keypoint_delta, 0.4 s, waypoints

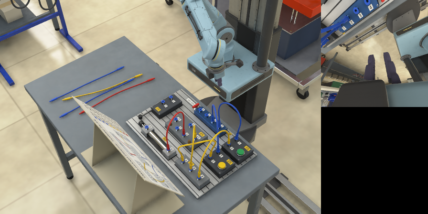R 178 1206 1216, 16 98 6, -33 -1 94, 20. Base. Camera 1398, -4 74 67, 100 5 0

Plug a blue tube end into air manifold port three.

R351516569551484533543483529
